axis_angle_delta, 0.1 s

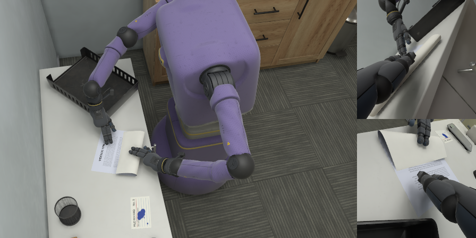R 534 125 740, 2 -20 -98, -10 98 -20, 26, tips 51 88 63, 26 130 85, 7 130 85. L 375 335 717, 20 -20 -96, -72 63 -28, 25, tips 51 -88 63, 26 -129 85, 7 -129 85. Camera 527 998 2125, -20 -51 -84, -97 24 8

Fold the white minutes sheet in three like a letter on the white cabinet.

right position: 0.1 -0.4 -0.6; rotation: -0.98 0.02 -0.21 2.3; gripper: 1.1; thumb: 0.1 0.0 0.1; index: 0.0 -0.4 0.5; middle: 0.0 -0.5 0.5
left position: 0.0 0.0 -0.1; rotation: 0.44 -0.66 0.60 0.1; gripper: 2.6; thumb: 0.0 0.0 0.0
